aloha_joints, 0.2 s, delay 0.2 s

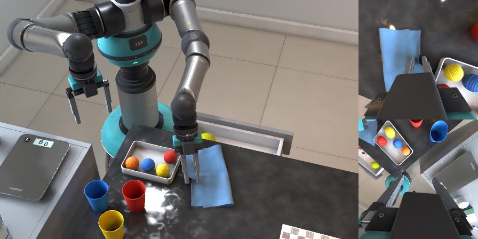R joints 136 46 -117 77 -62 104 -153, 424 -274 970, 0 0 -100, 0 -100 0, 80. L joints 93 -8 -98 33 88 -67 22, 615 -70 768, 39 -10 -91, -36 -93 -5, 20. Torso joints 27. Camera 1386 -457 1923, -63 29 -72, 45 89 -3
[1.629, -0.148, -1.714, 0.573, 1.529, -1.165, 0.384, 0.25, 2.372, 0.797, -2.048, 1.343, -1.078, 1.819, -2.666, 1.00, 0.027]

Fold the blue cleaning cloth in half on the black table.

[1.628, -0.149, -1.714, 0.573, 1.528, -1.164, 0.388, 0.01, 2.371, 0.797, -2.048, 1.343, -1.078, 1.819, -2.666, 1.00, 0.027]
